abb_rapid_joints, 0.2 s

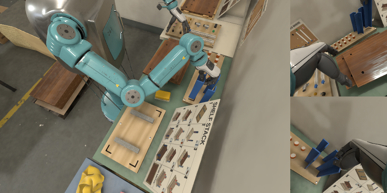R joints 55 21 -39 92 17 -98 51, 590 -194 215, 0 0 -100, 95 -32 0, 0, tips 15 38 124, 21 52 125, 5 52 125. L joints 62 61 -74 119 53 -49 50, 452 183 160, -7 -23 -97, -95 32 -1, 96, tips 15 12 123, 21 -106 124, 4 -106 125. Torso joints 362. Base. Camera 404 -595 808, -12 44 -89, 99 14 -6
T_ROB_R: MoveAbsJ [55.2,21.0,-38.9,92.2,16.7,-97.6,51.3], vmax, fine, tool0;
T_ROB_R: g_MoveTo 0.0;
T_ROB_R: Set_thumb [15.3,38.4,123.8];
T_ROB_R: Set_index [21.3,52.3,124.7];
T_ROB_R: Set_middle [5.1,52.4,125.4];
T_ROB_L: MoveAbsJ [61.7,61.3,-74.1,119.3,53.0,-49.1,49.6], vmax, fine, tool0;
T_ROB_L: g_MoveTo 96.0;
T_ROB_L: Set_thumb [14.9,12.2,122.8];
T_ROB_L: Set_index [21.0,-106.1,124.1];
T_ROB_L: Set_middle [4.2,-106.0,125.0];
Set_torso [362.0];
Set_base [0.0,0.0,0.0];

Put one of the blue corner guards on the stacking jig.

T_ROB_R: MoveAbsJ [55.9,21.0,-38.6,92.4,17.0,-98.4,51.1], vmax, fine, tool0;
T_ROB_R: Set_thumb [18.5,64.8,111.7];
T_ROB_R: Set_index [19.5,36.6,116.9];
T_ROB_R: Set_middle [5.0,41.4,119.5];
T_ROB_L: Set_thumb [15.0,13.0,122.7];
T_ROB_L: Set_index [20.9,-105.4,124.0];
T_ROB_L: Set_middle [4.2,-106.2,125.0];
